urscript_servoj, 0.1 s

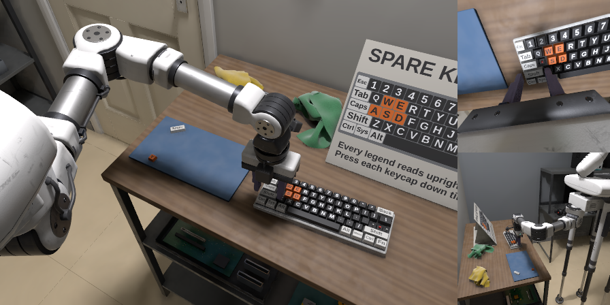R joints -27 94 97 119 90 82 -94, 600 -222 869, 0 0 -100, 4 -100 0, 44. Torso joints 644. Base. Camera 131 -406 1571, 56 34 -75, 46 -88 -5
servoj([-0.4789, 1.6347, 1.6963, 2.0810, 1.5730, 1.4337, -1.6336])
rq_move(154)
set_torso([0.644])
set_base([0.000, 0.000, 0.0000])

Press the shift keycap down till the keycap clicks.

servoj([-0.4834, 1.6336, 1.6942, 2.0852, 1.5746, 1.4305, -1.6337])
rq_move(246)
set_base([0.000, 0.000, -0.0002])
